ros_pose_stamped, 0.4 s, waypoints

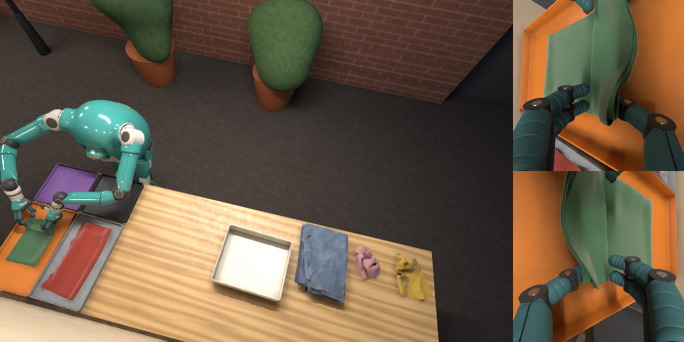R 608 -242 847, 58 35 -74, 79 1 62, 26, tips 0 -22 145, 12 21 146, -12 21 147. L 609 -111 847, 58 -37 -73, -79 -1 -62, 22, tips 0 20 145, 12 -19 147, -12 -19 146. Base. Camera 839 1081 2483, -48 -7 -87, -23 97 5
right_pose: {position: {x: 0.6082, y: -0.2422, z: 0.8469}, orientation: {x: 0.615, y: 0.701, z: 0.343, w: 0.110}}
right_gripper: {position: 0.0262}
right_thumb: {thumb_x: 0.0000, thumb_y: -0.0225, thumb_z: 0.1454}
right_index: {index_x: 0.0115, index_y: 0.0207, index_z: 0.1465}
right_middle: {middle_x: -0.0115, middle_y: 0.0210, middle_z: 0.1467}
left_pose: {position: {x: 0.6089, y: -0.1107, z: 0.8473}, orientation: {x: -0.614, y: 0.698, z: -0.355, w: 0.100}}
left_gripper: {position: 0.0225}
left_thumb: {thumb_x: 0.0000, thumb_y: 0.0205, thumb_z: 0.1453}
left_index: {index_x: 0.0115, index_y: -0.0191, index_z: 0.1465}
left_middle: {middle_x: -0.0115, middle_y: -0.0191, middle_z: 0.1464}
base: {forward: 0.0000, left: 0.0000, turn_left: 0.000}

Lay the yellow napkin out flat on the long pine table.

right_pose: {position: {x: 0.5889, y: -0.2419, z: 0.8471}, orientation: {x: 0.615, y: 0.701, z: 0.343, w: 0.110}}
right_gripper: {position: 0.0426}
right_thumb: {thumb_x: 0.0000, thumb_y: -0.0307, thumb_z: 0.1449}
right_index: {index_x: 0.0115, index_y: 0.0291, index_z: 0.1463}
right_middle: {middle_x: -0.0115, middle_y: 0.0290, middle_z: 0.1467}
left_pose: {position: {x: 0.5893, y: -0.1107, z: 0.8471}, orientation: {x: -0.614, y: 0.698, z: -0.355, w: 0.100}}
left_gripper: {position: 0.0426}
left_thumb: {thumb_x: 0.0000, thumb_y: 0.0303, thumb_z: 0.1453}
left_index: {index_x: 0.0115, index_y: -0.0301, index_z: 0.1465}
left_middle: {middle_x: -0.0115, middle_y: -0.0292, middle_z: 0.1463}
base: {forward: 0.0001, left: 0.0002, turn_left: 0.000}
